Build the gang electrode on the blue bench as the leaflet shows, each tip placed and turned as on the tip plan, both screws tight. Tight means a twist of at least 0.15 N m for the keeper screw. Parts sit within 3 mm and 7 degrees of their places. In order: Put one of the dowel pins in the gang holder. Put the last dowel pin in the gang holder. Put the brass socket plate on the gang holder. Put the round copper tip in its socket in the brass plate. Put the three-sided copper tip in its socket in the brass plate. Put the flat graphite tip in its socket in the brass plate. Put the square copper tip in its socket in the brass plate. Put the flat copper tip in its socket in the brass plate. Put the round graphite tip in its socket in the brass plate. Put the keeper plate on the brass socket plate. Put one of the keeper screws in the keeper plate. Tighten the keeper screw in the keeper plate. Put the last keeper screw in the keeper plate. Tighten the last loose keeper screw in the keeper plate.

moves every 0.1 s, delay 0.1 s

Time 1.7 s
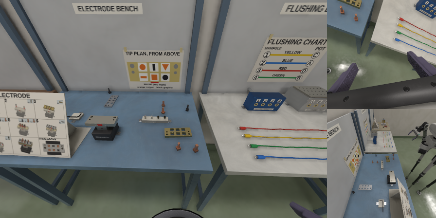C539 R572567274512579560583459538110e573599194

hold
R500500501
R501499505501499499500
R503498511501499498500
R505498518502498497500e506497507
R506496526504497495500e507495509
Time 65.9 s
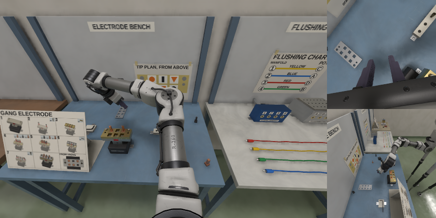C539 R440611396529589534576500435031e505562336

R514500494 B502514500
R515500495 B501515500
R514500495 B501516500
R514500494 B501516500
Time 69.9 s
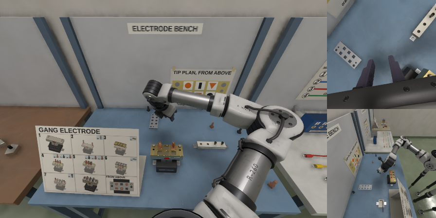C539 R507611370529589534576500435031e568560305

R512500495 B501513500
R512500495 B501513500
R512500495 B501512500
R511500496 B501512500
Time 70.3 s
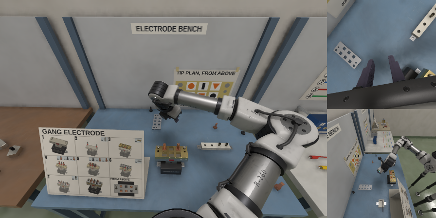C539 R511611368529589534576500435031e572560301

R511500497 B501511500
R510500496 B501511500
R509500496 B501510499
R509500497 B501510499
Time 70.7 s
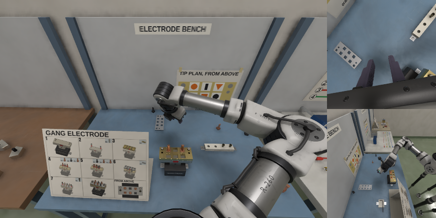C539 R516611366529589534576500435031e575560297

R509500497 B501509500
R508500497 B501508500
R507500497 B501508500
R507500497 B500508500
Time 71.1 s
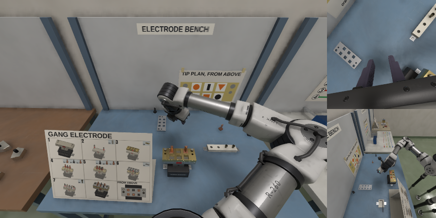C539 R520611365529589534576500435031e577560293

R506500497 B500507500
R506500498 B501506500
R506500498e504506496 B501506500
R505501499e504505496 B500505500
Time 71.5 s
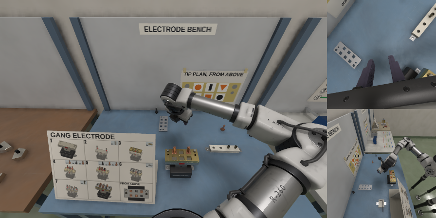C539 R522611364529589534576500435031e579561291

R504500498 B500504500
R504499498500500500500 B500504500
R503500499 B501504500
R502501500
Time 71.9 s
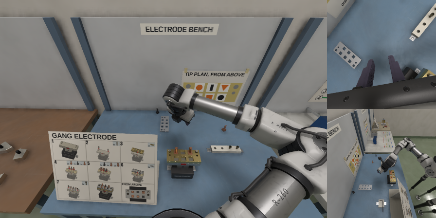C539 R524611363529589534576500435031e580562290

R502500499 B500502500
hold
R501499499
hold
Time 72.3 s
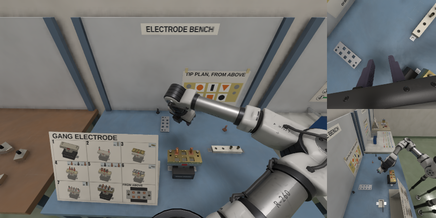C539 R525611363529590534576500435031e580562289

hold
R495503508
R488506517
R481511528
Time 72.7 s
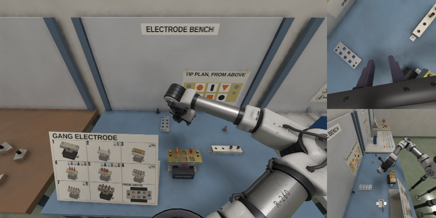C539 R524612365529590534576500434031e578562293

R477514536
R473516541
R472516543500500501500
R471516544499500501500
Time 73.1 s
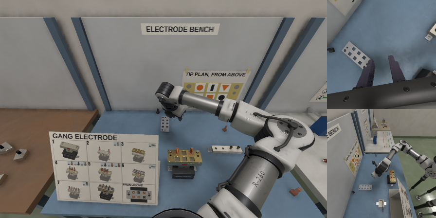C539 R514618380529590533575500434031e567565308

R471516545
R471517545
R471517544
R471516545
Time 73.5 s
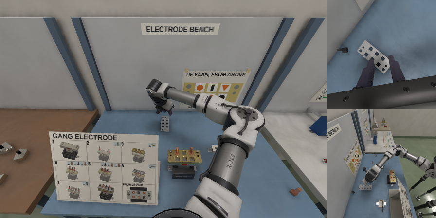C539 R503624397528590532575499434031e556569319

R471516545
R471517544500500501500
R472517543
R477519539
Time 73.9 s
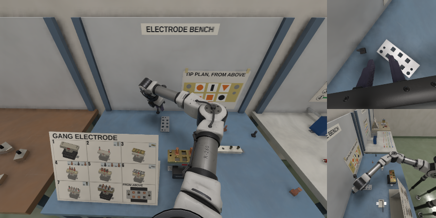C539 R491631416528591531575500434031e536574331

R483520532501500500500
R492520520
R499516510
R502509504
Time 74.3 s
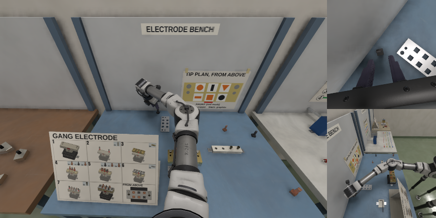C539 R483639429528591531575500434031e519580336

hold
hold
hold
R503505505500499500495
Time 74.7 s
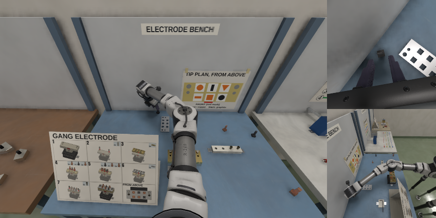C539 R484641430528591532575500434031e518581336

R505509509
R505512508500499500500
R504511505500499500505
R503510504
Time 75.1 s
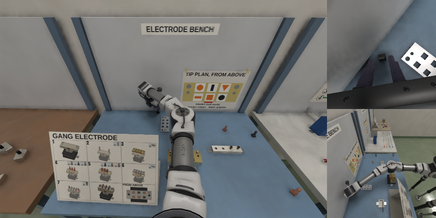C539 R486646433527591532576500435026e516584337

R503510504
R503510503
R502509503
R502505502
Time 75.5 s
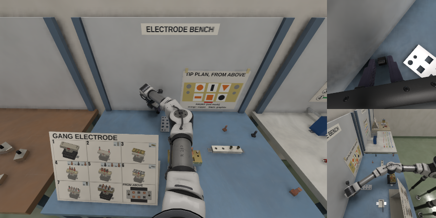C539 R487649434527591532576500435026e515586337

R501502500
hold
R500500500500500500474
hold
hold
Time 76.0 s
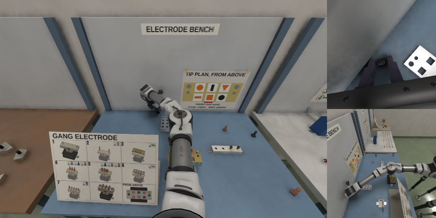C539 R487650434527591532576500435026e515587337

hold
hold
hold
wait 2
R500490498500501500500
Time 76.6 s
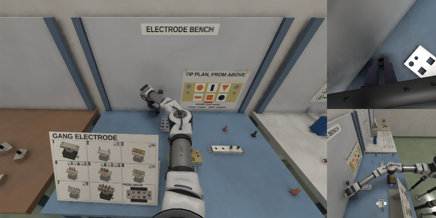C539 R487650434527591532576500435012e515587337

R502480494500502500500
R507474480500505500500
R511476465500508500500
R514478455500511500500
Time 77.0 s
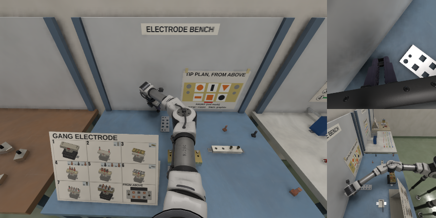C539 R488643431528591531574500433012e520582336

R515480450499513500500
R516481447499513500500
R516480447499513500500
R516480447499513500500
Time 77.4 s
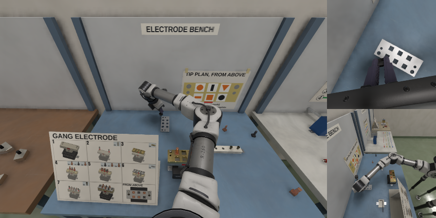C539 R494635410533590527562501421012e538576330

R516480448499513501500
R516481447499514500500e526478481
R516480447499514500500e523465478
R516480447499513500500e520462476
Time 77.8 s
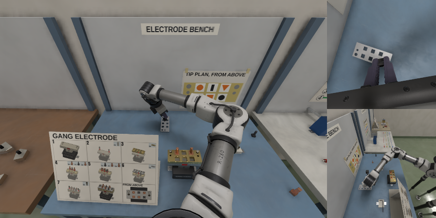C539 R501626388537591520546501411012e552569322

R516481447499513500500e521472475
R515481447499513500500
R515480447499514501500
R515480447499514501500
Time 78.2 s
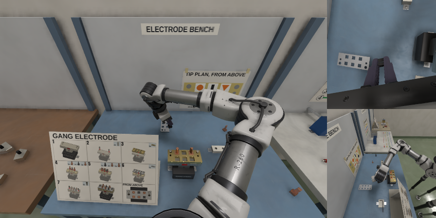C539 R508618366541590513529501404012e561556311

R515480447499513500500
R515482447499513500500
R515485450499513500500
R512500459499511500500
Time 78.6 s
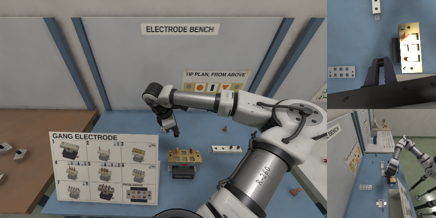C539 R515609341542591505508501400012e572549295

R508514470499508500500
R504520484
R501517495
R499510499
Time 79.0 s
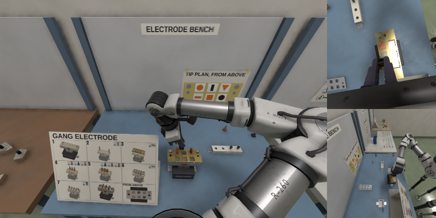C539 R519614330542591500499501400012e575550292

hold
hold
hold
R505504500e503506498
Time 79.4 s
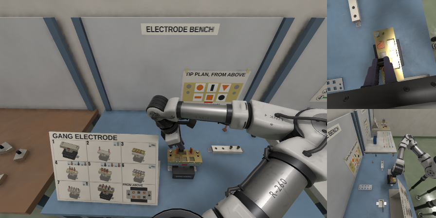C539 R518616330542591500499500400012e575551292

R509507499
R509508498
R507506499
hold
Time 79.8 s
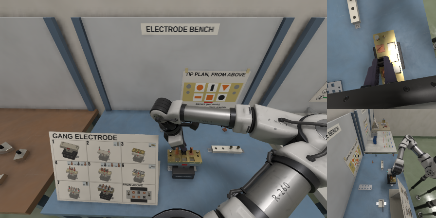C539 R522619330542591500499500400012e577553290

R501501500
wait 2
R500501500
R500503500
R500504500
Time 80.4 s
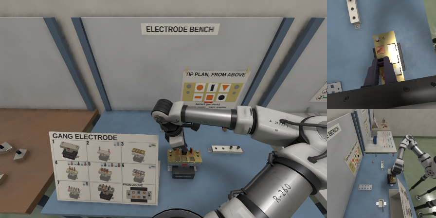C539 R522620330542591500499500400012e577554289

R500505500
R500505500
R500505500
R500504500
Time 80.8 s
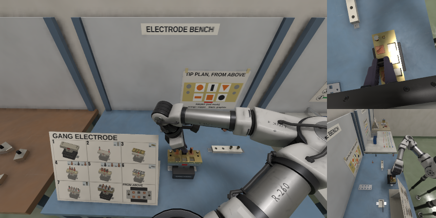C539 R522622330542591500499500400012e577555290

R500504500
R500504500
R500504500
R500503500
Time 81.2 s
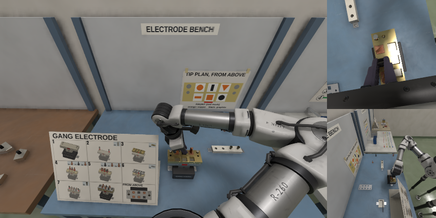C539 R522623330542591500499500400012e577555290

R500502500
hold
hold
R500500500
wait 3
R500500500500500500515
R500500500500500500507
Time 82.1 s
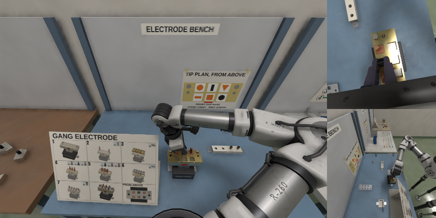C539 R522623330542591500499500400012e577555290

hold
hold
hold
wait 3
R500491500
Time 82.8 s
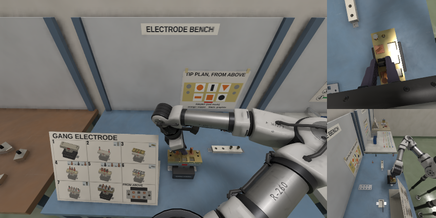C539 R522623330542591500499500400019e577555290

R502481500
R510474497500499500500
R521475494500498500505
R536488490500496501500
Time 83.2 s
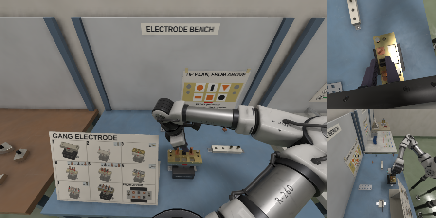C539 R524617329542591500499501400019e578552287

R548503487500495502503
R553511485500494502500e519503434
R553512485500494501500e513501434
R553512485500493501500
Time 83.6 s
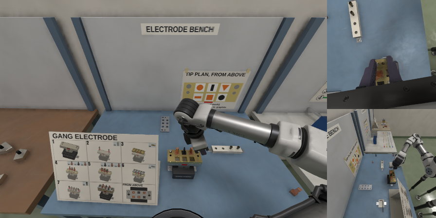C539 R541616324540592503506501400022e587553264

R553512485499493502500
R554512485499494502500
R553512485500494501503
R553512485500494501500
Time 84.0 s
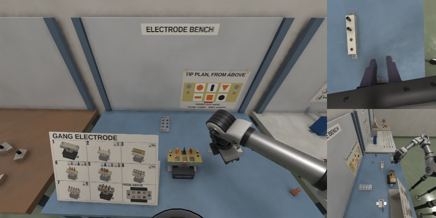C539 R567622317536593506517500401022e589560232

R553512485500494501504
R553512485500494501500
R553512485500493501500
R553512485499493502500
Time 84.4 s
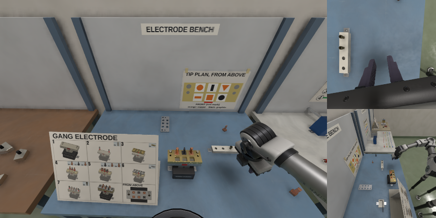C539 R589627311533594509525500403026e586566215

R553512485499494502500
R553512485500494501500
R553512485500494501503
R553512485499494501500
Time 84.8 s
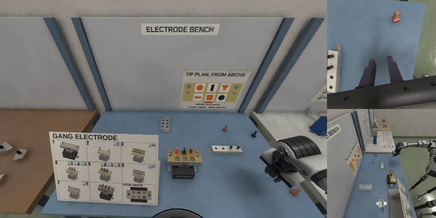C539 R609631306530595511533500406026e584570209

R551512485499494501504
R545515488499494501500
R537518491500495501500
R523518497
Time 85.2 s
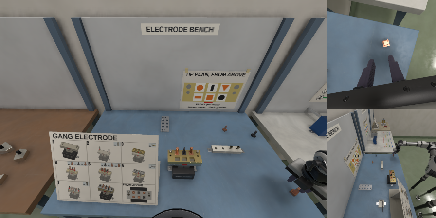C539 R632638299526596512543500410030e584576208

R510516500
R502509501
hold
R500500501
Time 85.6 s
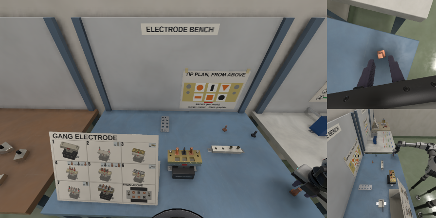C539 R637643298526596513544500410030e584579209

hold
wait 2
R502503502
R505507503
R505509503
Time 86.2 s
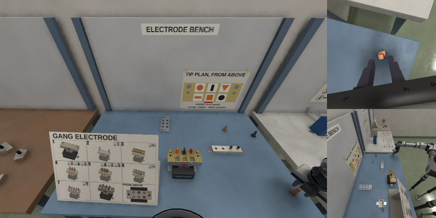C539 R638644299526596513544500410030e585580210

R503509502
R502509501
R502509500
R502508501
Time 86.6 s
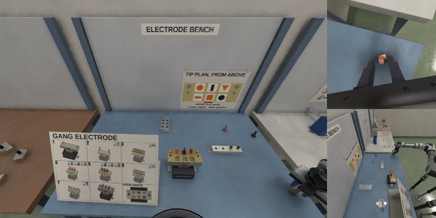C539 R639648300526596513544500410030e585581211

R502507501
hold
hold
R500500500
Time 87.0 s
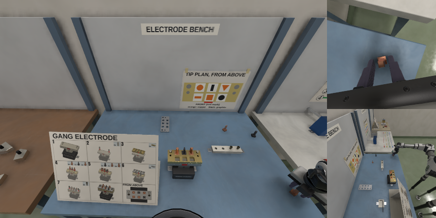C539 R640650300526596513544500410030e585583211

R500500500500500500470
hold
hold
hold
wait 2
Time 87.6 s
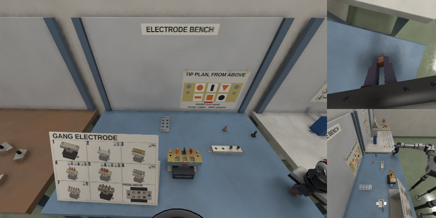C539 R640650300526596513544500410011e585583211

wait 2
R498490500
R494481501
R480476504500502500500
R464478507500505500500
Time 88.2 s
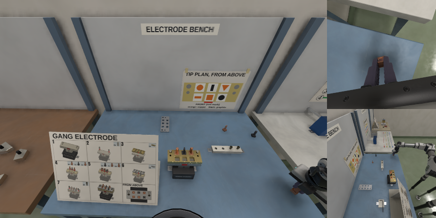C539 R636644301526596513543500410011e585579210

R453481509500506500500e498490497
R448483510500506500500
R446485511500506501500
R446485511500506501500
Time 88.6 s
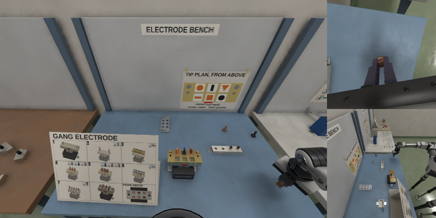C539 R618638304528595511536500407011e584576209

R446484511500506500500
R446485511500506500500
R446485511500506501500
R446485511500506501500
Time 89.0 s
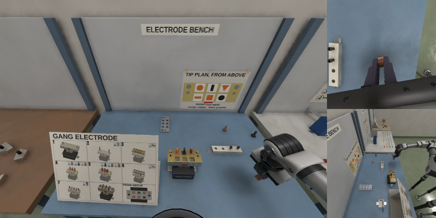C539 R592630309529595508526500403011e586569214

R446484511500506501500
R446484510500506500500
R446485510499506500500
R446485511499506501500
